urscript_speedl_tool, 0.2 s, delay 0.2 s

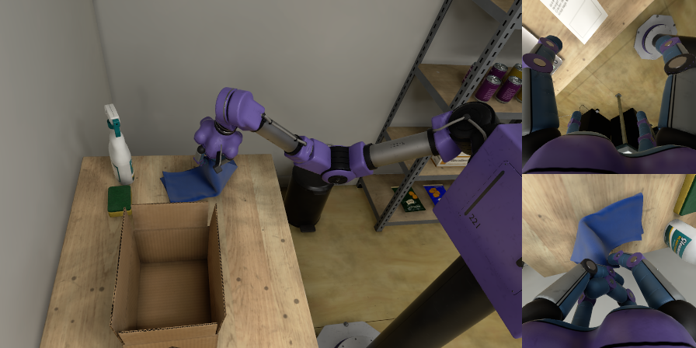R -55 805 793, -24 94 24, -69 -34 64, 0, tips 0 22 144, 11 0 178, 0 -24 103, -11 0 179. L 352 642 -31, 0 100 0, -21 0 98, 195, tips 0 110 179, 110 0 179, 0 -110 179, -110 0 179. Camera 940, 10 73 68, 99 -13 0

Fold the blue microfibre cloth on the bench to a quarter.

speedl(in_tool([-0.082, -0.053, -0.024, -0.39, -0.19, 0.53]), a=5) # right
rq_move(255) # right
set_thumb([0.000, 0.000, 0.000]) # right
set_index([0.000, 0.000, 0.000]) # right
set_middle([0.000, 0.000, 0.000]) # right
set_ring([0.000, 0.000, 0.000]) # right
speedl(in_tool([0.000, 0.000, 0.000, 0.00, 0.00, 0.00]), a=5) # left
rq_move(0) # left
set_thumb([0.000, 0.000, 0.000]) # left
set_index([0.000, 0.000, 0.000]) # left
set_middle([0.000, 0.000, 0.000]) # left
set_ring([0.000, 0.000, 0.000]) # left
